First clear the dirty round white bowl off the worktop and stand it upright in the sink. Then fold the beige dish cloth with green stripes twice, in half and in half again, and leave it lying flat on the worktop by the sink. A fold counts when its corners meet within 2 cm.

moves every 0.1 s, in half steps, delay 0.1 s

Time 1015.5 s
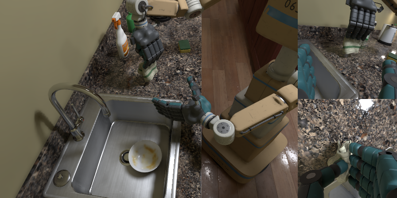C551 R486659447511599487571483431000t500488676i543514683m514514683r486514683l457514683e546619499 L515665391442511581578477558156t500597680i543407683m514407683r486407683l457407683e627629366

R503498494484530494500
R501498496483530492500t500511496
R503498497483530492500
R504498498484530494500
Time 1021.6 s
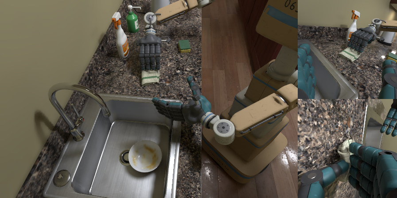C551 R487683460497557418497418443000t500489676i543514683m514514683r486514683l457514683e568625535 L515665391442511581578477558156t500597680i543407683m514407683r486407683l457407683e627629365

R505504507
R506504505
R503504506
R503504506
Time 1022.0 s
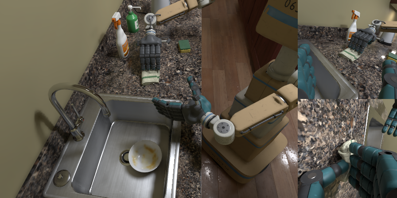C551 R487685462497557418497418443000t500489676i543514683m514514683r486514683l457514683e568626535 L516665391442511581578477558156t500597680i543407683m514407683r486407683l457407683e627629365

R503502503
hold
hold
R503494500
hold
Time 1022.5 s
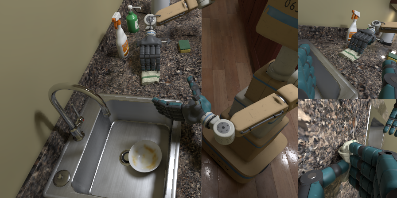C551 R487686462497557418497418443000t500489676i543514683m514514683r486514683l457514683e568626534 L515665391443511581578477558156t500597680i543407683m514407683r486407683l457407683e627629365

Rt500509496i500493497m500493497r500493497l500493497
R503492500t500502500i500496499m500496499r500496499l500496499
R504488498t500491503i500504500m500504500r500504500l500504500
R504482496501500501500t500485504i500508500m500508500r500508500l500508500
R505478491507500501500t500486504i500506500m500507500r500507500l500506500
